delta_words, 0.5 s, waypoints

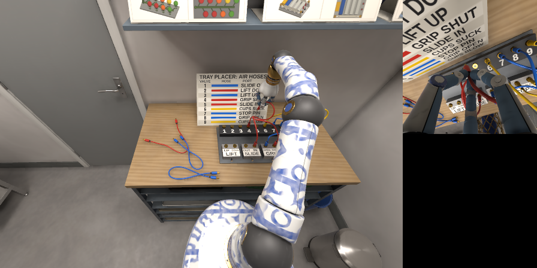R 317 553 665, 0 99 12, 57 10 -81, 4, tips 0 -12 148, 9 4 147, -5 6 147. Base. Head 0 50. Camera 735, 0 77 64, 100 0 0

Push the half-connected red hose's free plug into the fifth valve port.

R down 48 near 29 tipnear 11 tipright 11 close 4t500503499i495497497m503495497 B500500500
